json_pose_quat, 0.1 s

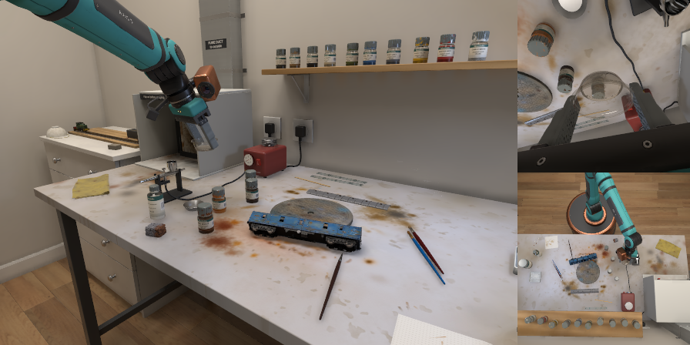R 685 -248 164, 23 -36 -90, 83 55 -1, 64. Camera -163 -304 332, 95 -9 -29, -11 -99 -2
{"arm": {"position": [0.685, -0.248, 0.164], "rotation": [0.191, 0.460, 0.861, -0.107], "gripper": 0.064}}

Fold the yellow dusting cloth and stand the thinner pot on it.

{"arm": {"position": [0.711, -0.190, 0.162], "rotation": [0.192, 0.464, 0.858, -0.103], "gripper": 0.062}}
